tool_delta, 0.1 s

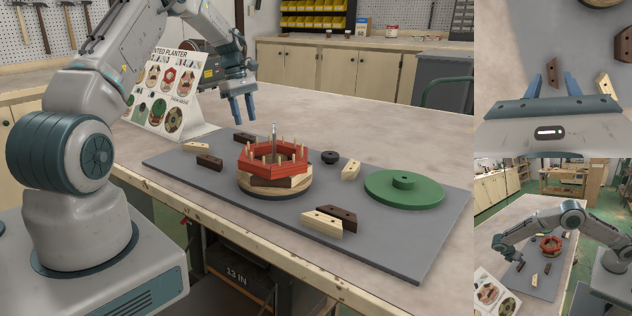R 13 336 1032, 18 96 -21, -74 0 -68, 46. Base. Camera 426, -1 41 91, 100 4 0

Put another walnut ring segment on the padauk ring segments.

R496499509500500499500 B500500500
